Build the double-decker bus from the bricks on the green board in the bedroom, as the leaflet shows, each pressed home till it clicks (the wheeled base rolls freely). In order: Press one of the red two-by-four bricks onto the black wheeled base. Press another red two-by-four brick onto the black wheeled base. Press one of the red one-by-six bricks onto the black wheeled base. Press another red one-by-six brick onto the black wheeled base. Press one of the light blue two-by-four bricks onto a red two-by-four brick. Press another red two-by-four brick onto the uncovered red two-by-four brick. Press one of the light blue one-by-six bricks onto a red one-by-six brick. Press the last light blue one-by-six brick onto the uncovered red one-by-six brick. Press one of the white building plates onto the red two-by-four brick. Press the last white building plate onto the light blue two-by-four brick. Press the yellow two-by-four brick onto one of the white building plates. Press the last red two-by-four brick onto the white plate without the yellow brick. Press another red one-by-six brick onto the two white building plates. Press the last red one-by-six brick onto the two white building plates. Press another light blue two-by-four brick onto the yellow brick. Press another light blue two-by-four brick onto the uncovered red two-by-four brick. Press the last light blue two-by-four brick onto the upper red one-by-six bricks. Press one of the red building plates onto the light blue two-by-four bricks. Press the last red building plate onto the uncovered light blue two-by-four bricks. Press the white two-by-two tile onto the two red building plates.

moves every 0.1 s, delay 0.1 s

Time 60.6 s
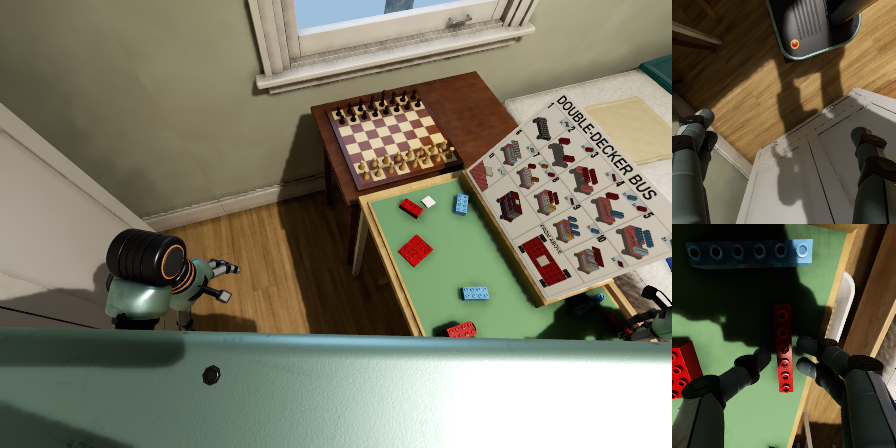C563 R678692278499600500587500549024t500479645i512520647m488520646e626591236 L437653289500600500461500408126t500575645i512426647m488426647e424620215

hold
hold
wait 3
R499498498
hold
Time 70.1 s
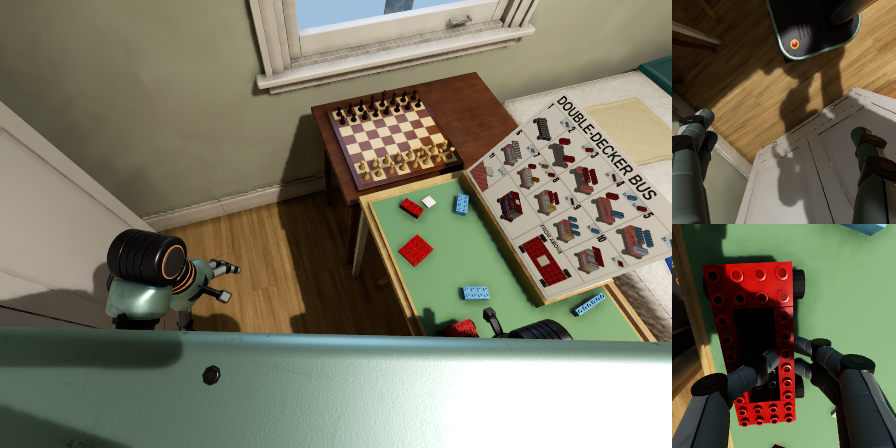C563 R585686265505600503595494531009t500488643i512514646m488514646e599599192 L438653289500600500461500408126t500575645i512426647m488426647e425620215

hold
hold
R501502499t500514494i500488496m500488496
R501500499t500499500i500499500m500499500
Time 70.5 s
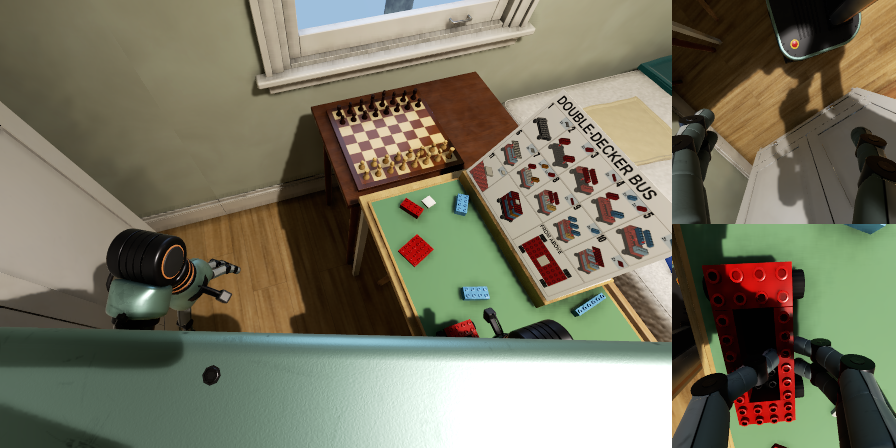C563 R585686265505600502595494531009t500488644i512514646m488514646e599598192 L438653289500600500461500408126t500575645i512426647m488426647e425620215

Rt500499500i500501500m500501500
R500499499t500498500i500503500m500503500
R499492499t500498500i500504500m500504500
R500483501500499500500
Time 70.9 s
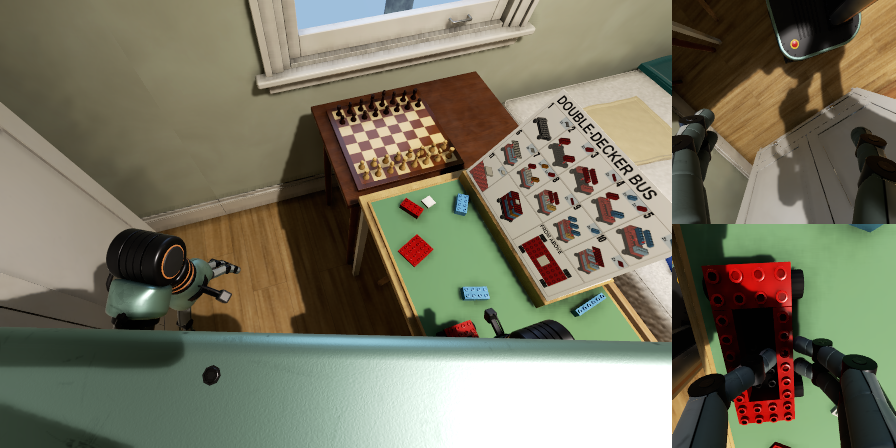C563 R585686264505600502595495531014t500485644i512516647m488516646e600598192 L438653289500600500461500408126t500575645i512426647m488426647e424620215

R501476509500494500500
R502474519500487500500t500497500i500502500
R502481529500480500500t500496501m500501500
R502490534500476499500
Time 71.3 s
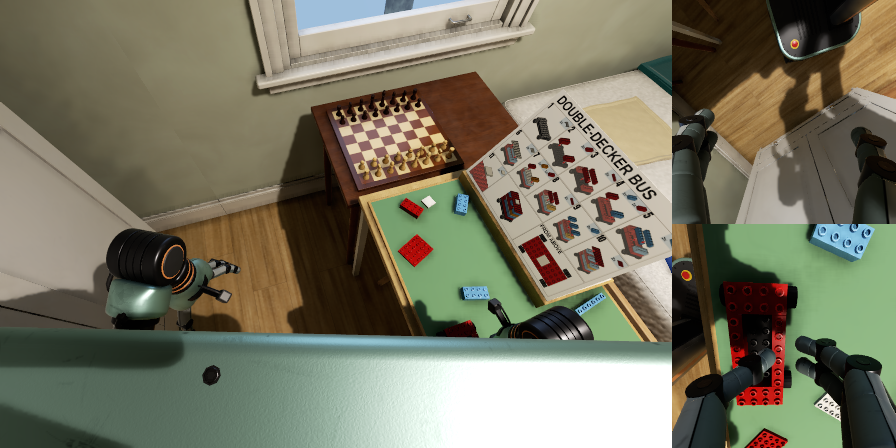C563 R585676269505600503590494542019t500483644i512519647m488519646e608594196 L438653289500600500461500408126t500575645i512426647m488426647e424620215

R502496536500474499500m500501500
R502498536501474499500t500498500
R503499536501474498500t500499500
R503500535501474498500
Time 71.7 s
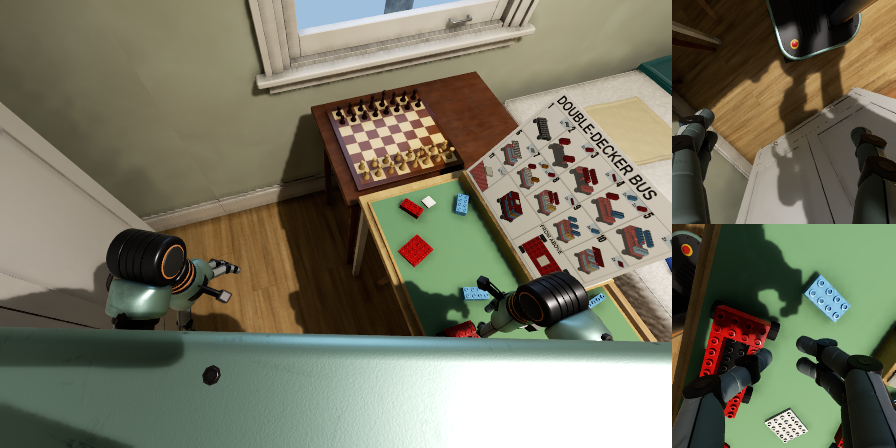C563 R587675284505600505569493572023t500480645i512520647m488520646e606603205 L438653289500600500461500408126t500575645i512426647m488426647e424620215

R503501535501474498500
R503501536501474498500
R503501537501474498500
R503501537500473497500
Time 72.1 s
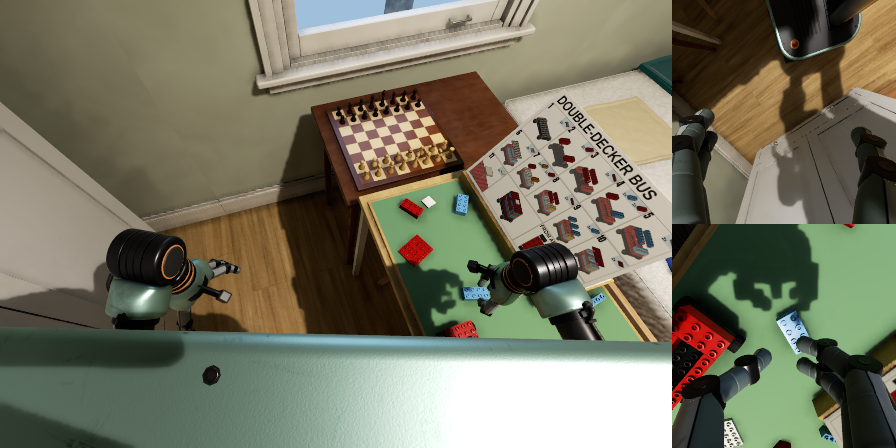C563 R588675299505600508538491592023t500479645i512520647m488520646e599612215 L438653289500600500461500408126t500575645i512426647m488426647e424620215

R503501536500473497500
R503501536501474497500
R503502536501474497500
R503502536501473497500
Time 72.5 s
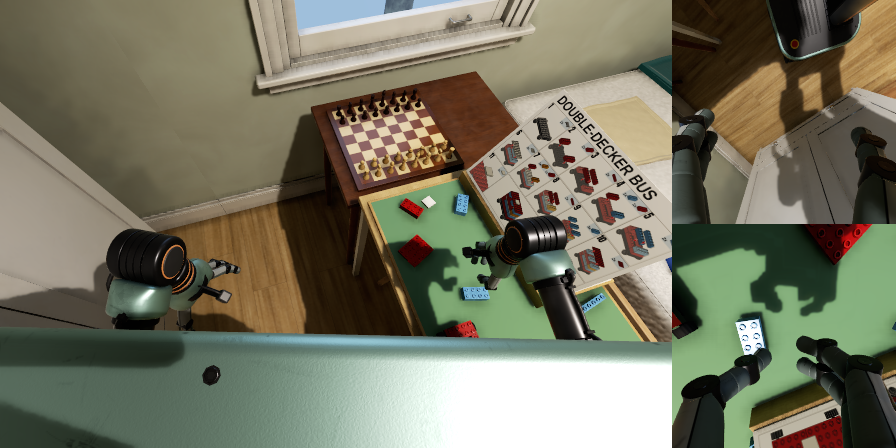C563 R589676314505599510501490599023t500479645i512520647m488520646e593618227 L438653289500600500461500408126t500575645i512426647m488426647e424620215

R503502535501474497500
R503502535501474496500
R503503535501474496500
R503503535501474496500
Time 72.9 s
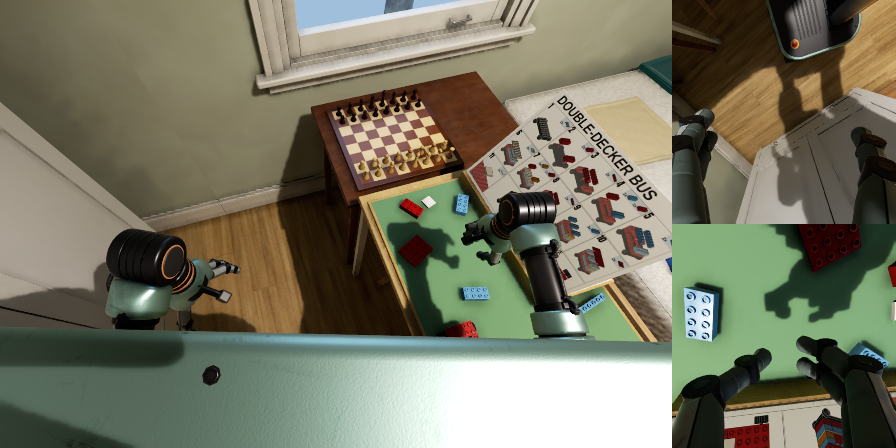C563 R591678331505599513460490591023t500479645i512520647m488520646e587622244 L438653289500600500461500408126t500575645i512426647m488426647e424620215

R503503535501475496500
R503503535501475496500
R503504535501474496500
R503504535501474496500
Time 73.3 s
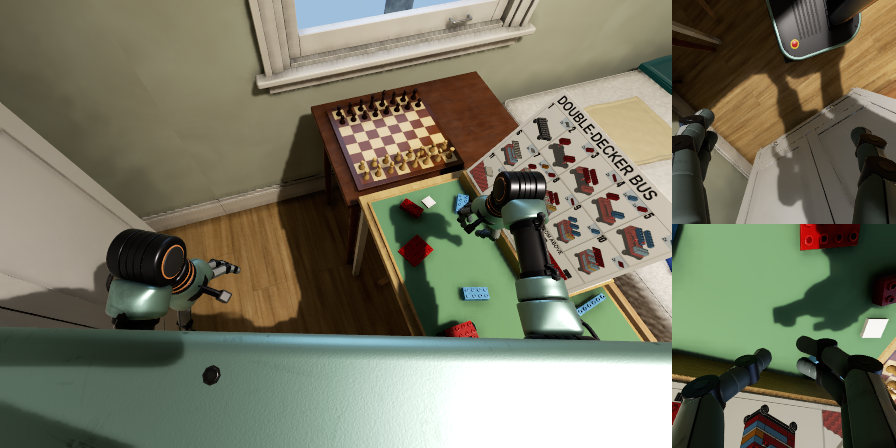C563 R592680346505599515430493571023t500479645i512520647m488520646e583621258 L438653288500600500461500408126t500575645i512426647m488426647e424620214

R503505535501474495500
R503506534501475495500
R502507531501476495500
R502507527501480496500
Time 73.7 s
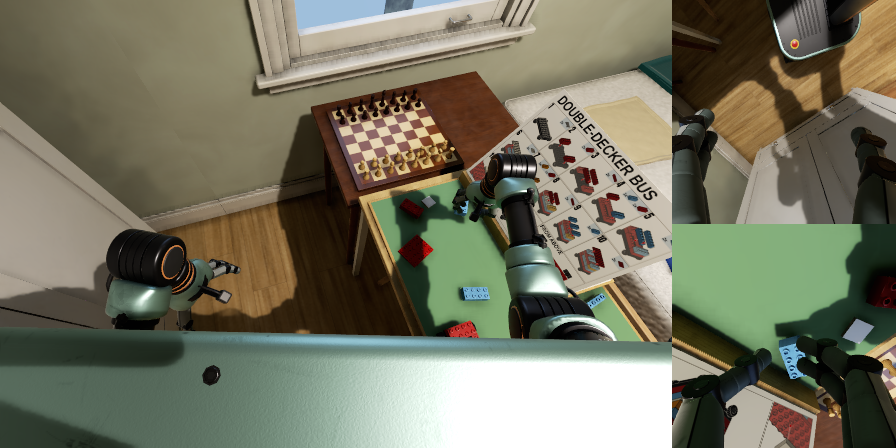C563 R594682359505598518411497545023t500479645i512520647m488520646e581618268 L438653288500600500461500408126t500575645i512426647m488426647e424620214

R501507518500487497500
R501506510500492498500
R501504503
R500500500501499500500
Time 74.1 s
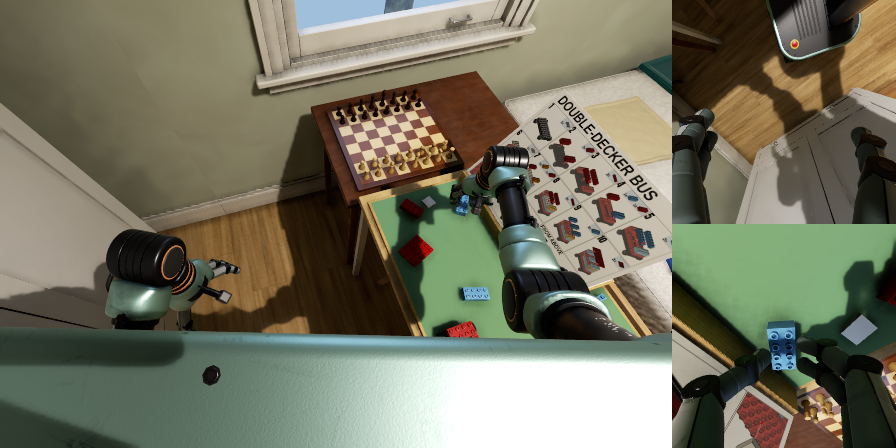C563 R594686365506598518404500529023t500479645i512520647m488520646e579614277 L438653288500600500461500408126t500575645i512426647m488426647e424620214

hold
R500499499
Rt500495500i500504500m500505500
R501503499t500490500i500510500m500510500
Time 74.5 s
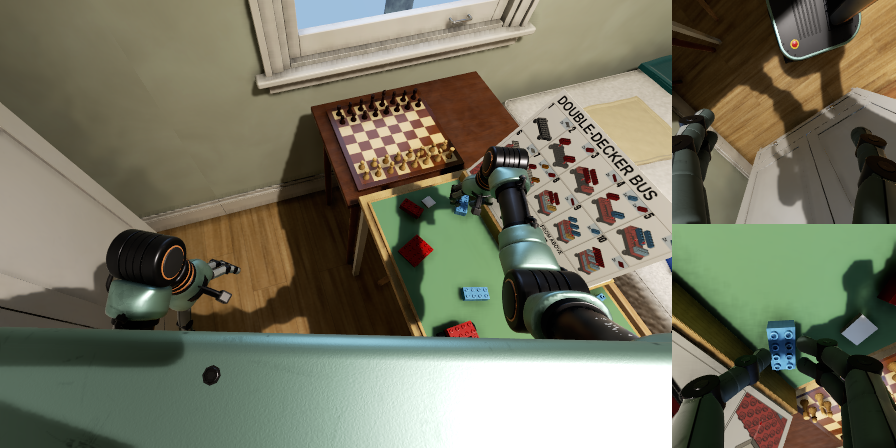C563 R594686366505598519404500528025t500479645i512520647m488520646e579614277 L438653288500600500461500408126t500575645i512426647m488426647e424620214

R501506499
R501507499
R500508499
R500512499
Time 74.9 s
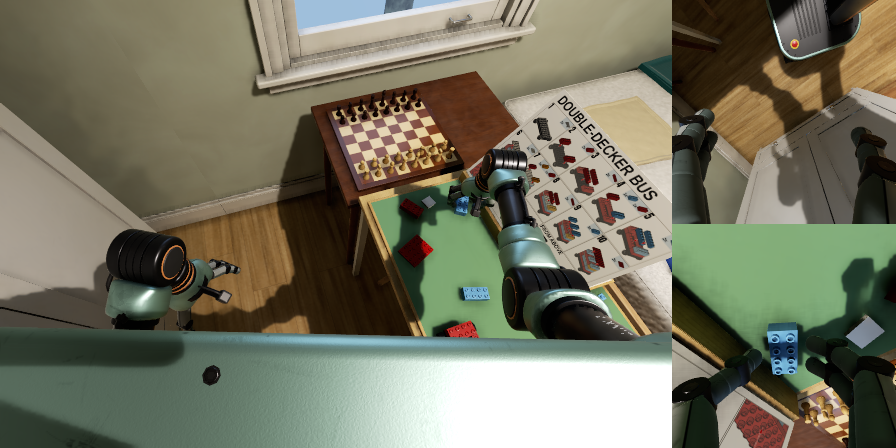C563 R595688366506598519404500529042t500470645i512529647m488529647e579613278 L438653288500600500461500408126t500575645i512426647m488426647e424620214

R500515499
R500512499
R499508499
R499504499
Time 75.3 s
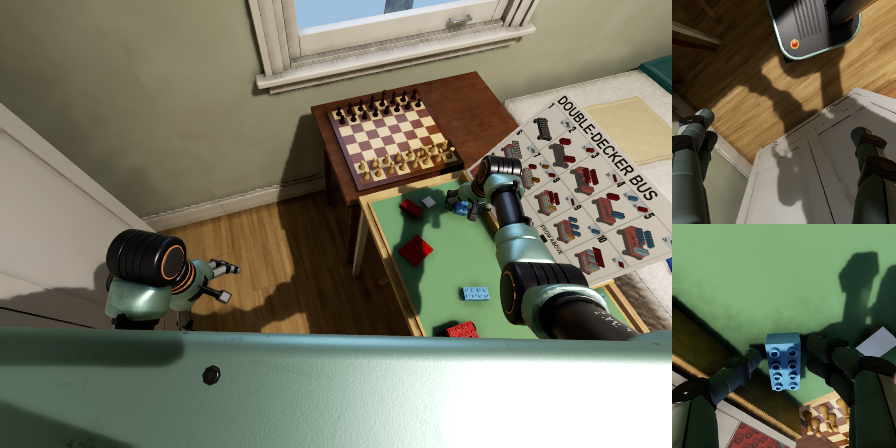C563 R595694366505598519404500529043t500469645i512530647m488530647e578612280 L438653288500600500461500408126t500575645i512426647m488426647e424620214

R500501499
hold
Ri500501500
Rt500504500i500496500m500496500
Rm500495500
Rt500504500
